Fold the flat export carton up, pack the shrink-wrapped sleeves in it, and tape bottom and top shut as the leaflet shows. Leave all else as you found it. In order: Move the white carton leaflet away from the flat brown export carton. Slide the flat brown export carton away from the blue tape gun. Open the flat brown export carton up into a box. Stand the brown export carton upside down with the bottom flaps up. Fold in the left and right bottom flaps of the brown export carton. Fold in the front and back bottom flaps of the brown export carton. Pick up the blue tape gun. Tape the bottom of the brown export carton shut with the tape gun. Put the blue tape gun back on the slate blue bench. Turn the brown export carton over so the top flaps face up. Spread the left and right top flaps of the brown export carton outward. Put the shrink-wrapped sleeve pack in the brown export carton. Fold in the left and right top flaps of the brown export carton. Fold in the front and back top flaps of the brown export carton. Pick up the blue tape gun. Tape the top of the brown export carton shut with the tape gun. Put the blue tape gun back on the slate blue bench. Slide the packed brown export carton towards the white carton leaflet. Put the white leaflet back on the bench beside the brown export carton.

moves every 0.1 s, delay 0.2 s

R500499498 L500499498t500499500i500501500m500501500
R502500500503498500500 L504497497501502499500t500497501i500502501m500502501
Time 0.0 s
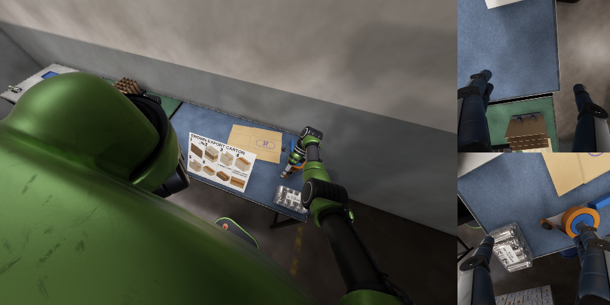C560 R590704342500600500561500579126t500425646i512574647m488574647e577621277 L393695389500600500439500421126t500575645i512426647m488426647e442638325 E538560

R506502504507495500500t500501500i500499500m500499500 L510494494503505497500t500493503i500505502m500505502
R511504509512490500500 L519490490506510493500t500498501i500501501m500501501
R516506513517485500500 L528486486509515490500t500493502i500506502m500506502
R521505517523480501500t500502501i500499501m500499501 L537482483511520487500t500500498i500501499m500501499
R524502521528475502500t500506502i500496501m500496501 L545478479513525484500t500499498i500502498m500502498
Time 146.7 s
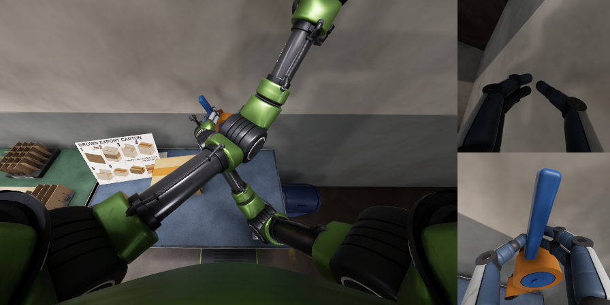C557 R483624381514510599576435496017t500482645i512519646m488514647e537651269 L572553392558567547438499578006t500512645i512489647m488489646e512580310 E500557

hold
hold
hold
hold
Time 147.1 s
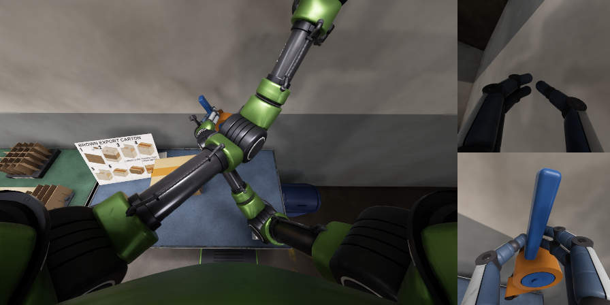C557 R482624381514510599576435496017t500482645i512519646m488514647e536651268 L572553392558567547438499578006t500512645i512489647m488489646e511580309 E500557

hold
R506503497499500501500
R513507496498499504500
R524514494497498508500
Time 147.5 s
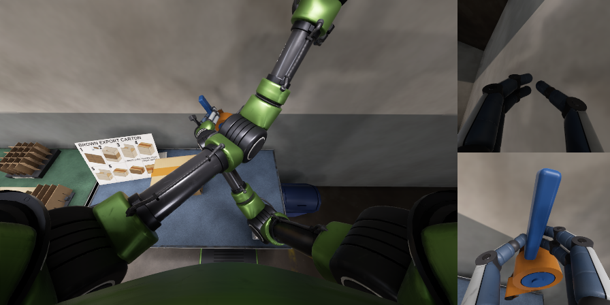C557 R482624381514510599576435496017t500482645i512519646m488514647e536651269 L572553392558567547438499578006t500512645i512489647m488489646e512580310 E500557

R532520492496498511500
R542527489494497514500
R548532487492497516500
R554537486490496518500
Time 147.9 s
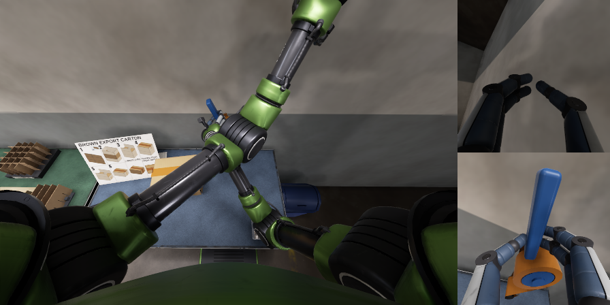C557 R490630380510515598582443500017t500482645i512519646m488514647e541653265 L572553392558567547438499578006t500512645i512489647m488489646e512580309 E500557

R556541485488496519500
R558543483487496520500
R558544480486496520500
R557543477486496519500
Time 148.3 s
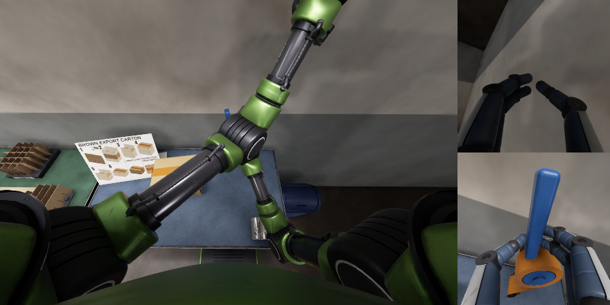C557 R507643376502528596592461510017t500482645i512519646m488514647e552657254 L572553392558567547438499578006t500512645i512489647m488489646e511580310 E500557

R557542475485496518500
R557541475484497517500
R557540475484497517500
R557539474483497516500i500477491m500486495
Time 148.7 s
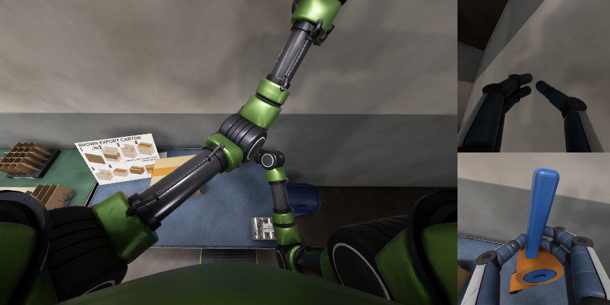C557 R526657369489543590597484519017t500483645i512519645m488514647e558658242 L572553392558567547438499578006t500512645i512489647m488489646e511580310 E500557

R557538473483496515500
R558538472482496514500
R558537471481496513500
R557536471481496512500
